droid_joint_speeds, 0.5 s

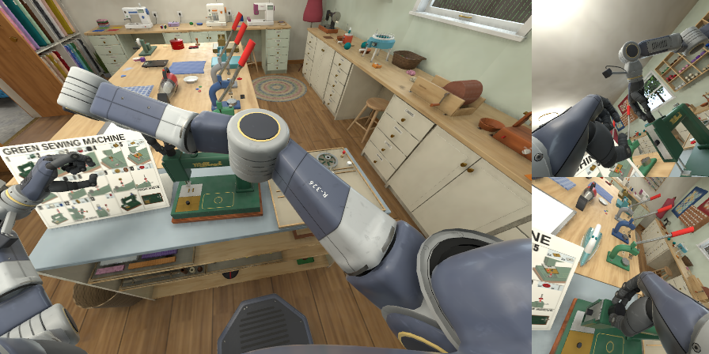R joints -38 100 -90 21 58 -90 76, 579 198 272, 0 0 -100, 94 -34 0, 17, tips 16 25 124, 24 55 125, 4 60 125, -10 43 56, -22 42 51. L joints 63 48 -30 59 126 -93 -76, 515 365 272, 46 -79 -41, -23 34 -91, 12, tips 17 -28 106, 17 -66 108, 6 -43 74, -10 -40 66, -21 -39 59. Torso joints 647. Base. Head -11 50. Camera 110 -11 624, 63 -13 -77, -20 -98 0

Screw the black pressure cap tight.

[-0.01, 0.00, 0.00, -0.02, 0.00, 0.00, -0.01, 0.63, 0.000, -0.044, 0.005, 0.006, 0.043, 0.004, -0.002, 0.036, 0.006, 0.000, -0.002, 0.005, -0.001, 0.000, 0.002, 0.00, 0.00, 0.00, -0.01, 0.00, 0.00, 0.00, 0.88, 0.000, 0.000, 0.000, 0.000, 0.000, 0.000, 0.000, 0.000, 0.000, 0.000, 0.000, 0.000, 0.000, 0.000, 0.000, 0.000, 0.000, 0.000, 0.000, 0.00, 0.00]
